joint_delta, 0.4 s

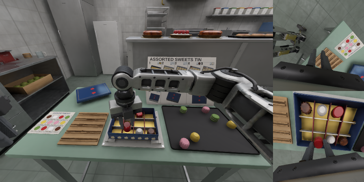R joints 91 15 -87 98 91 -93 72, 395 3 938, 0 0 -100, 20 -98 0, 31. L joints 97 79 -72 128 107 -108 -19, 308 310 1032, 0 0 -100, 94 34 0, 16. Torso joints 375. Base. Camera 129 -9 1269, 84 -9 -54, -10 -99 0

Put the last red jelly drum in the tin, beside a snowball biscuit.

R491502494503489508500499 B500500500
